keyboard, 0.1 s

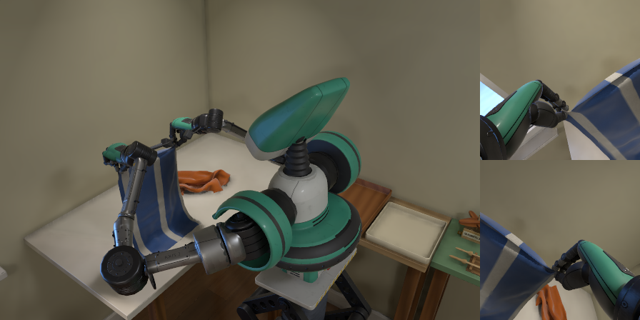R -237 729 1336, -35 90 25, -74 -43 52, 0, tips 13 39 123, 24 49 125, 6 43 123, -10 43 56, -22 42 51. L -385 713 1143, -30 90 30, 64 43 -64, 0, tips 15 -37 125, 25 -48 125, 7 -48 126, -10 -43 56, -22 -42 51. Base. Camera 1072, 0 51 86, 100 0 0

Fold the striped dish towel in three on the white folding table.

R> a7 f7 w4 L> a7 f7 w5
